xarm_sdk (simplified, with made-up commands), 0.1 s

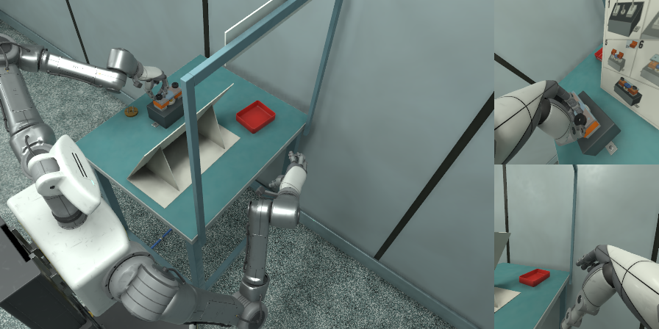R 644 -166 165, 34 63 -70, 89 2 45, 104, tips 9 -10 133, 25 112 135, 7 113 135, -11 113 131. L 583 408 132, -1 1 -100, -100 6 1, 17, tips 16 -34 133, 25 -70 136, 6 -64 134, -11 -45 62. Base. Camera -19 -591 1220, 45 39 -80, 70 -71 5
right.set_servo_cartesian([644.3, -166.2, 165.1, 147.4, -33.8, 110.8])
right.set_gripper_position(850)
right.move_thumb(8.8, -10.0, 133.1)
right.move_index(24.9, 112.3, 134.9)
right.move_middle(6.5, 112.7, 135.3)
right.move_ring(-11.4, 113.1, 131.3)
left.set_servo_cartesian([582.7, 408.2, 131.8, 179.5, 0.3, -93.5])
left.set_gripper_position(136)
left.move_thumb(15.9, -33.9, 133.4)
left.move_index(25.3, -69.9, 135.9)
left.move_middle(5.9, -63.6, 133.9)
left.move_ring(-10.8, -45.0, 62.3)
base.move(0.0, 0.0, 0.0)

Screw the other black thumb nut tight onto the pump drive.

right.set_servo_cartesian([644.6, -167.3, 164.5, 147.4, -33.9, 110.8])
right.move_thumb(8.8, -9.9, 133.1)
right.move_index(24.9, 112.2, 134.9)
right.move_ring(-11.4, 113.0, 131.4)
left.set_servo_cartesian([583.5, 406.4, 132.7, 179.9, -0.3, -115.0])
left.set_gripper_position(0)
left.move_thumb(15.9, -46.9, 129.4)
left.move_index(24.3, -56.9, 131.9)
left.move_middle(6.9, -60.6, 132.9)
left.move_ring(-10.8, -45.9, 60.3)
base.move(-0.1, -0.1, 0.0)
